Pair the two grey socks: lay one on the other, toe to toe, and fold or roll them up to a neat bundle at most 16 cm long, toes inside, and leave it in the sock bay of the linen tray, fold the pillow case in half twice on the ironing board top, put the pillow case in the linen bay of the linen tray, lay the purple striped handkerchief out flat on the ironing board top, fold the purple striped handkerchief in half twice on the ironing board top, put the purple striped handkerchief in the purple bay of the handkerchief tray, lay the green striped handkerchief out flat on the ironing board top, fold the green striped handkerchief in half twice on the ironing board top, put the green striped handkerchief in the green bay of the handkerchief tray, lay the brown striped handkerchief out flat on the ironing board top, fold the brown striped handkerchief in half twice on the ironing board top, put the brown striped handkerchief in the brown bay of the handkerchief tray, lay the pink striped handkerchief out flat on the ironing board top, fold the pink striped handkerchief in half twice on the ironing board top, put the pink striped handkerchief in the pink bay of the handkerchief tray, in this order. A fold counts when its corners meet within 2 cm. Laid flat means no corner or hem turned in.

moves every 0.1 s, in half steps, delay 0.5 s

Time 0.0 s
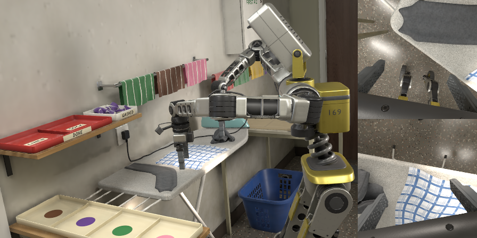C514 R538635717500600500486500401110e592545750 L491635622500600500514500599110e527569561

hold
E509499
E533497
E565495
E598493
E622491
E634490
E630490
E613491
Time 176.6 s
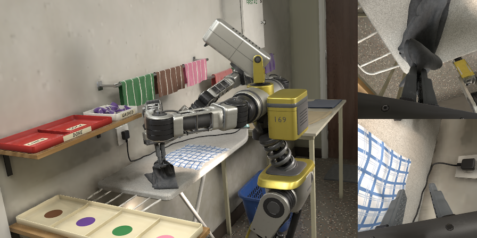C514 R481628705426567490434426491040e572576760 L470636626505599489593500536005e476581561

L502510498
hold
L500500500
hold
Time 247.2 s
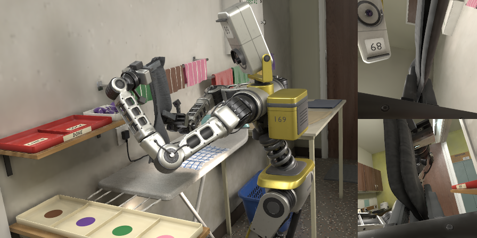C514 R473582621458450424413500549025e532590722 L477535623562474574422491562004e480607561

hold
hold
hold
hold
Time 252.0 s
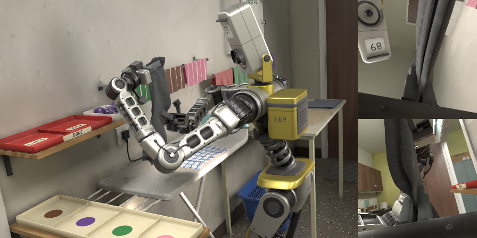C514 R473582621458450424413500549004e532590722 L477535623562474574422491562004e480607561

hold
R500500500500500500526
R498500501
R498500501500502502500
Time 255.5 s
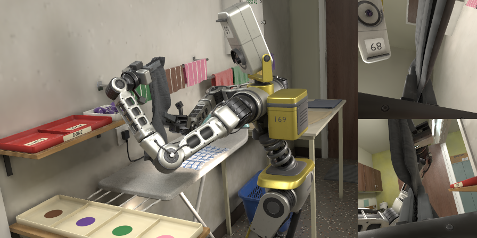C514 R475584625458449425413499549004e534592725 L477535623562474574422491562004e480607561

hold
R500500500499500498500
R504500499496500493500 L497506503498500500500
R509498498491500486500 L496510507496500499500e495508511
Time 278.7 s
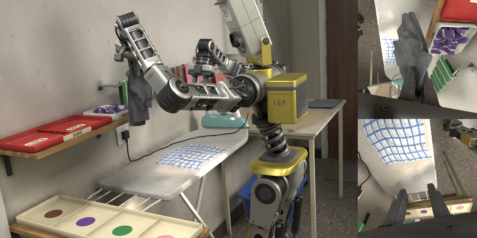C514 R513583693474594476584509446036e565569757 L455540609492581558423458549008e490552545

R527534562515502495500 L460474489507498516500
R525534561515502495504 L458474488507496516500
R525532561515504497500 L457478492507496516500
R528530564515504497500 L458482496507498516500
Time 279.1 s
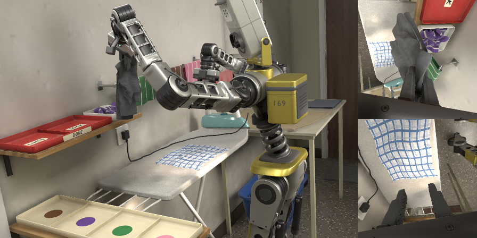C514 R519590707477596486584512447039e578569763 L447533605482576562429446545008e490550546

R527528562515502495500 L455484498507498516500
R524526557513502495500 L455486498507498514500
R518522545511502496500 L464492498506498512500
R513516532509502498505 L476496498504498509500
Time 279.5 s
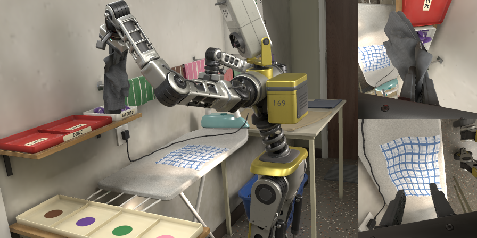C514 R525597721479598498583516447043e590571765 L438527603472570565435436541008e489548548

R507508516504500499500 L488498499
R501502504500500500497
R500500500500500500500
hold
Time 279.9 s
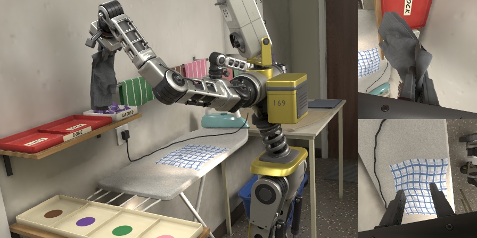C514 R531604734482598508583519447043e600573766 L428524602464564568441428537008e487547550

hold
hold
hold
hold
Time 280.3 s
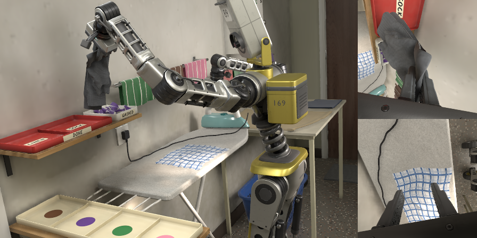C514 R532605737483598511583520448045e601573766 L426524602462562569443426536008e487547550

hold
hold
hold
hold
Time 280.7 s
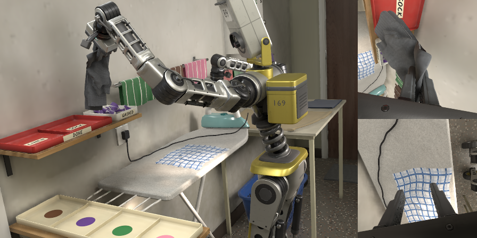C514 R532605737483598511583520448045e601573766 L426524602462562569443426536008e487547550

hold
hold
hold
hold
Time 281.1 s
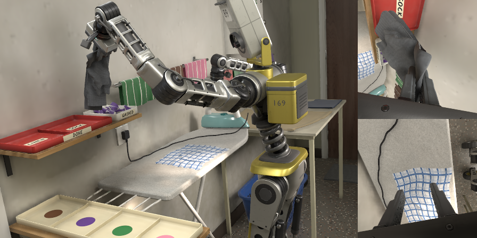C514 R532605737483598511583520448045e601573766 L426524602462562569443426536008e487547550

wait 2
L498510500
L494522499502502500500
L490534498
L484540496502504499500
L480540499
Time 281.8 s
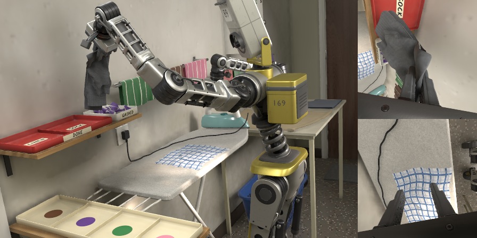C514 R532605737483598511583520448045e601573766 L426524602462562569443426536008e487547550

L477540503502502500500
L474536506502504500500
L470530507502504499500
L468524513502502499500
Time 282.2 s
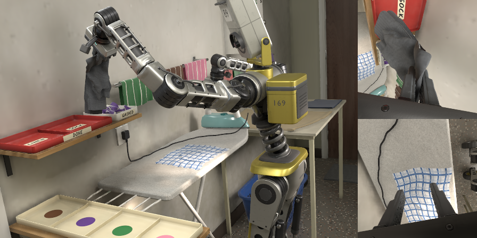C514 R532605737483598511583520448045e601573766 L424529602463561570444425536008e488552548

L467520519
L464516521
L464514521500502500500
L464516521
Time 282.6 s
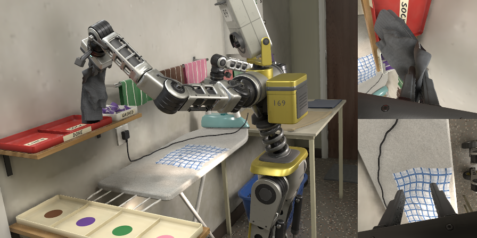C514 R532605737483598511583520448045e601573766 L419538603465561571444426536008e487554548

L465520519500500498500
L465524517e486490524
Re500496500 L467526517500500498500
L470528516499500498500
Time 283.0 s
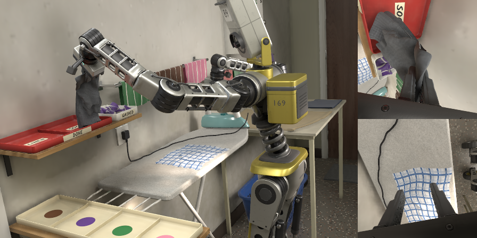C514 R532605737483598511583520448045e601573766 L411542607467560572444426536008e484553552

L470532516
L472536514497500497500
L476538515497500495500
L478542513495498495500
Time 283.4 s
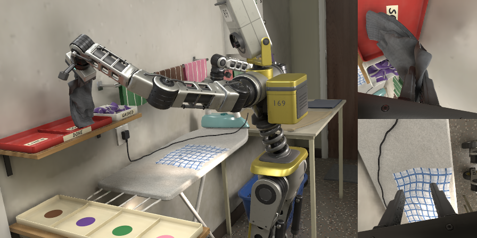C514 R532605737483598511583520448045e601573766 L403547611468561573443427537008e480551557

L481540510495498495500
L487532505497500495500
L491522504
L496512501
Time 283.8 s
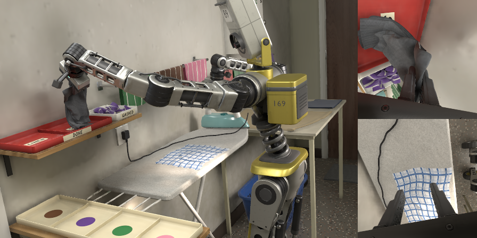C514 R532605737483598511583520448045e601573766 L397554614470563571441429538008e477551563

hold
hold
hold
L500504502499500498500
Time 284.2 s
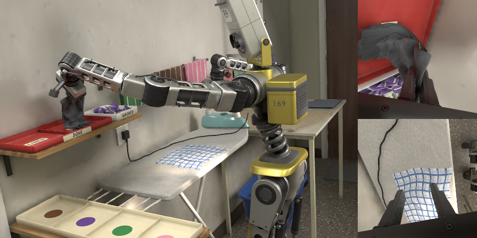C514 R532605737483598511583520448045e601573766 L393562616472566570438432540008e475553567

L497512503
L499520506499502498500
L501526504496504499500
L501528502496502499500
L502526500499502498500
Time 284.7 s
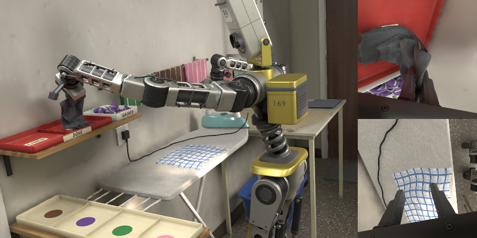C514 R532605737483598511583520448045e601573766 L393563616472566569438433540008e474553567

L504526499499502498500
L504526499496500499500
L505520497
L502514499
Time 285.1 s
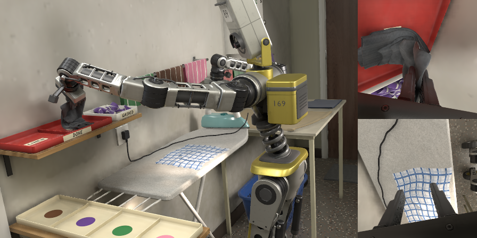C514 R532605737483598511583520448045e601573766 L393568617475569568438435543008e474555567

L502508499500502500500
hold
hold
hold
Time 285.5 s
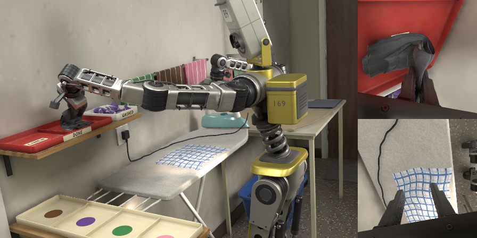C514 R532605737483598511583520448045e601573766 L394574617476570567437436544008e474557565

hold
hold
hold
hold
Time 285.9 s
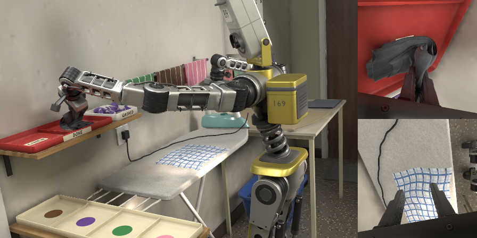C514 R532605737483598511583520448045e601573766 L394575617476570567437436545008e475557564

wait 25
L502500499
L507500496
L510502492
L508502492500500502500
L505502497
hold
L500500500
hold
hold
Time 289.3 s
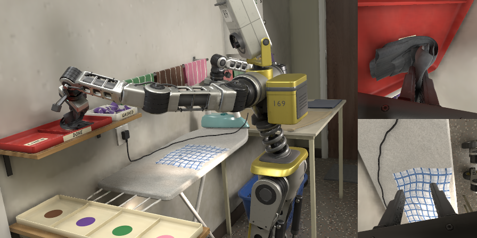C514 R532605737483598511583520448045e601573766 L396575616476570567437436545008e476558562

L500500500500500500512
L500500500500498500522
L500498500
L500494498500500500507
L506488493
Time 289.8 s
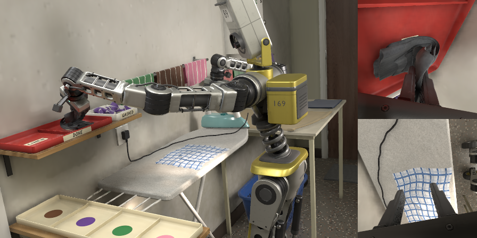C514 R532605737483598511583520448045e601573766 L396576615476570567438436545008e476558561

L513484489500500500506
L522484483
L527484480
L528480478
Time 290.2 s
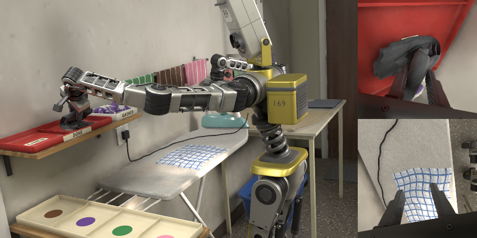C514 R532605737483598511583520448045e601573766 L396575615475570567437436544037e476558561

L526480477500500500504
L523478479
L521476478e514492485
L520476478
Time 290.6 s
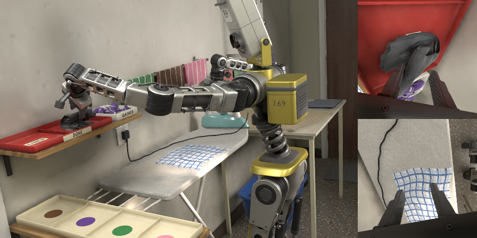C514 R532605737483598511583520448045e601573766 L400572612475570567437436544043e479558557

L518474477
L516474477
L513476478500502500506
L510480482
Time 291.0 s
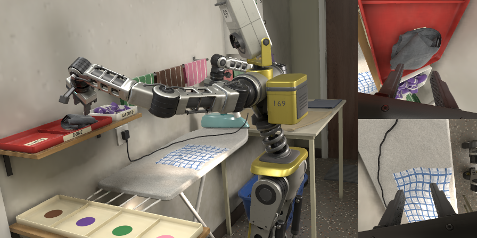C514 R532605737483598511583520448045e601573766 L406567607475570567437436544047e483558552

L507486489
L503494495
L500498498500500498506
L500500500500500498506
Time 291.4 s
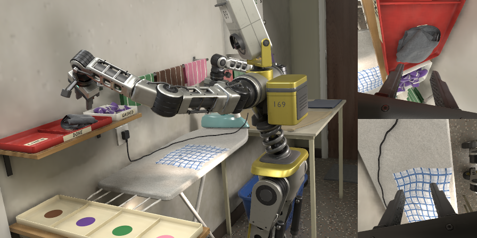C514 R532605737483598511583520448045e601573766 L409561602475570567438436544047e484557550

L500500502500500500497
hold
hold
E498501
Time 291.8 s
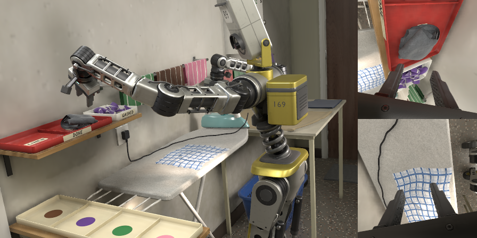C514 R532605737483598511583520448045e601573766 L410559600476570567437436544053e484557550

E483510
E455527
E421548
E391567
E374578
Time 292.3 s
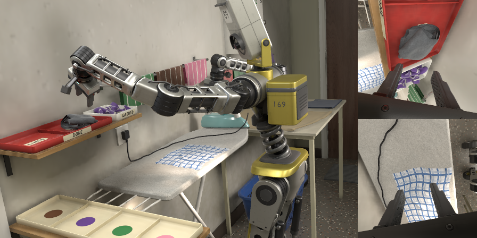C514 R532605737483598511583520448045e601573766 L410559600476570567437436544050e484557550

E371579
E384571
E410555
E445533
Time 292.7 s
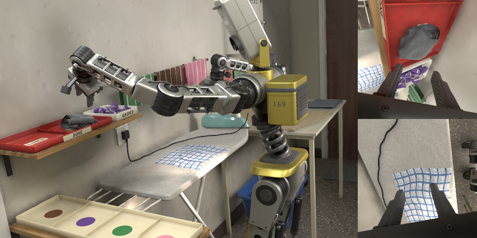C514 R532605737483598511583520448045e601573766 L410559600476570567437436544050e484557550

hold
hold
hold
hold
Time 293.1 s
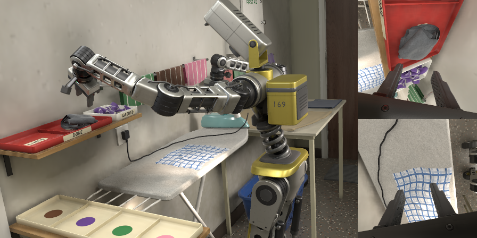C514 R532605737483598511583520448045e601573766 L410559600476570567437436544050e484557550

hold
hold
B499500500
B491500500
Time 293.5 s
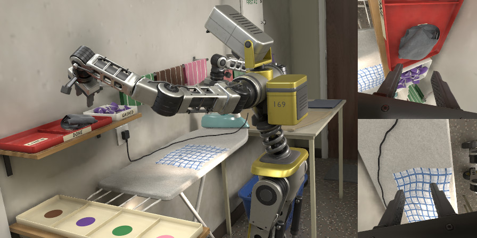C514 R532605737483598511583520448045e601573766 L410559600476570567437436544050e484557550

B477500500
B468500500
B471500500
B484500500
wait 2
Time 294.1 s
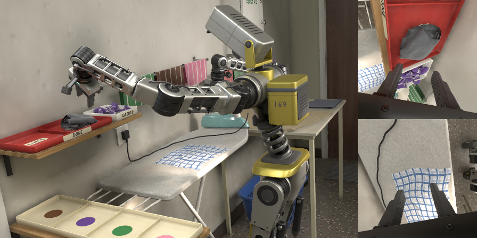C514 R535606735483598511583520448045e605573763 L413560599476570567437436545050e488557548

hold
hold
hold
hold
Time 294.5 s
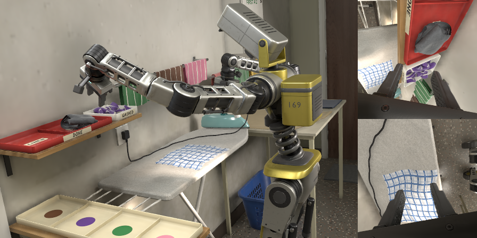C514 R543605730483598511583521448045e612573759 L421559593476570567437436544050e495557543

hold
hold
R498500501 L519504505494504505503
R494502502500500500503 L538512513486508508497
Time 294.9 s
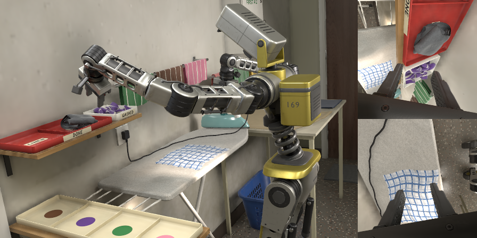C514 R542605731483598511583520448045e611573759 L420559594476570567437436544050e495557544

R492504503 L558516518480510513500
R491506505500500500495 L571522522475514517497
R489508506 L576524524474516518500
R489508506 L572524527472516517500
R491506505499500498500 L570526526472516517500
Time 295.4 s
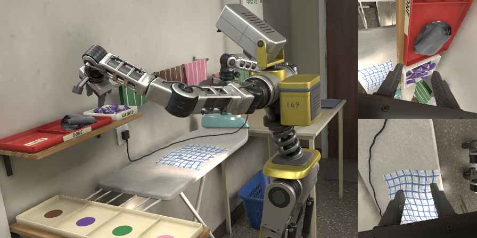C514 R542605731483598511583520448045e611573759 L423560595475572565440436548053e497558541

R491506505 L568528528472516517497
R490508503 L562528530474516518500
R488508504500500500503 L555530530474516518500
R489508506 L549532533474516516500
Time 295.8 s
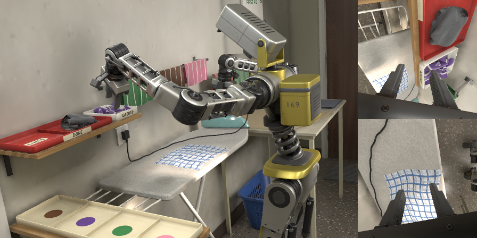C514 R540607732483598511583520448043e610574759 L439565600471579554454440565046e502563535

R491508505500500500497 L543534538474516516497
R491508505 L537534540476518514500
R489508506 L531534542479524512500
R489508506 L528532544482528507500
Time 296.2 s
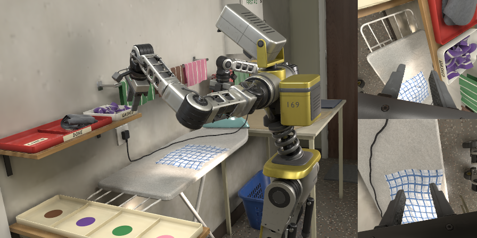C514 R538608733484598510583519448043e608575759 L453571606465585540471450581043e504564533

R489508506499500498500 L526532548485532504500e480480523
R488510504 L527534550487534503500
R487510503499500498497 L530534550487534503497
R490510503 L529538549486534501500
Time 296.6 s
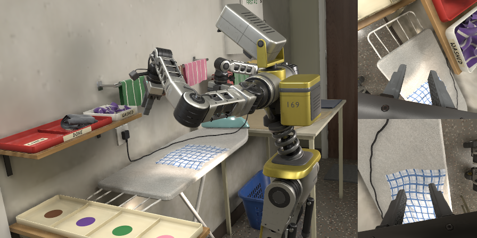C514 R536610734484598510583519448040e607576759 L462578614459587528488464593040e500562537

R490512503 L526540546487534503500
R488514504 L523540545487534503500
R488512504 L522538547487532503500
R488512504500500497500 L520540548487532503500
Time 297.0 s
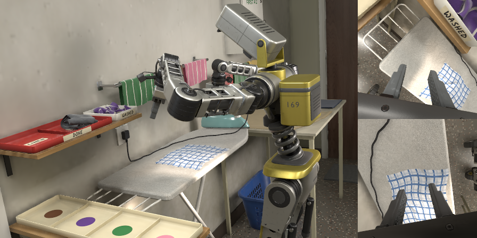C514 R533612735485598510583518447038e605576759 L468586625463589527512476596040e495558542

R488514504500500497503 L520542548487534503500e475488548
R488512504 L522542547487534503503
R490512503499500498494 L520542545487532503497
R490514503 L519544543487532503500
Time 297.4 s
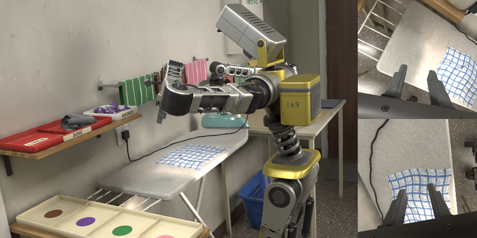C514 R530615736485598509583518447037e603578759 L474594636468591527538486592037e489556551

R488516504 L516542543487532503500
R487514506 L517540540487532503500
R485514507 L516540539487534503500
R487516506499500498500 L511540540487534503500
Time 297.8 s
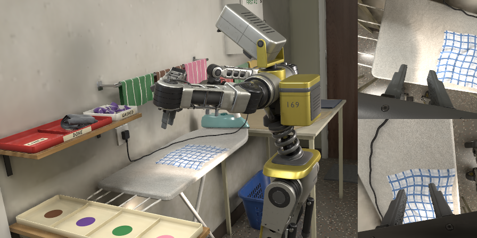C514 R528617737487599509583516447040e600579758 L478604646472593524560497580039e483554563

R485516504499500498497 L508538539487532503497
R484518505500500500507 L507538535487532503500e492502555
R483520508 L508538532487532503500
R483520508499500498500 L505536529487534503500
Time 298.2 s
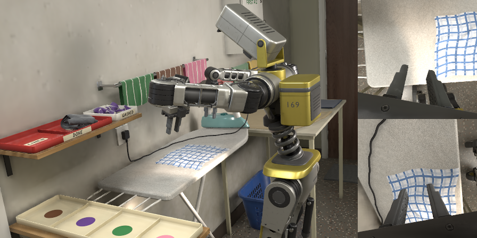C514 R525621738487599509584516447034e598580758 L482613655476595521578506562034e479555575

R483520508 L500536528487534503500
R481520508499500498500 L494534531490534500500
R479520506499500498503 L492532535492534496503
R479522506498500497500 L486528537492534496500
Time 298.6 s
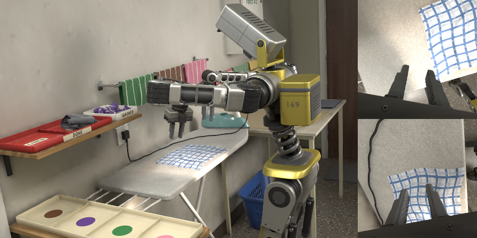C514 R522625739488599508584515447031e596581757 L484622664479596516591513540031e477557588

R481526508498500497496 L481528538492534496496
R479528509498500497500 L477530539492534496500
R476530511 L471530538492534496500
R474536513499500498500 L467530539492534496500
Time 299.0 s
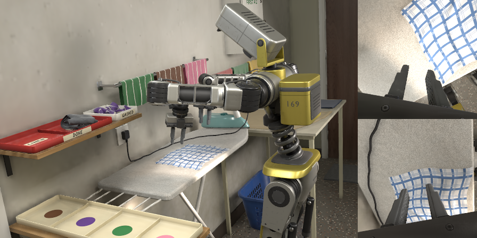C514 R518629741489599507584513447034e592583756 L484630671482598513598516513031e477560597

R473540511498500497500 L463530540492536496500
R472540512498500497500 L458532541492536496500
R467542513499500496503 L454534542492534496503
R462546517499500496500 L450544540492530496500
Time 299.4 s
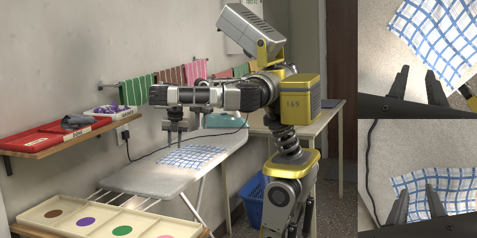C514 R513635743492600505584510447030e587586754 L479637679488599510598513486030e477565606

R461548518496500495495 L451552534493524495495
R468544518495500494500 L463546524495514494500
R477534513498500494500 L476534514496506495500
R488518507 L488518507
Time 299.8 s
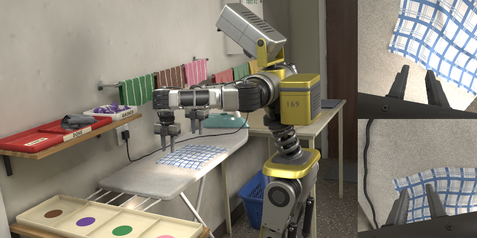C514 R507644746495600504584506447030e580589750 L470644688494600505591507460030e481572617

R497506502500500500500
hold
hold
hold
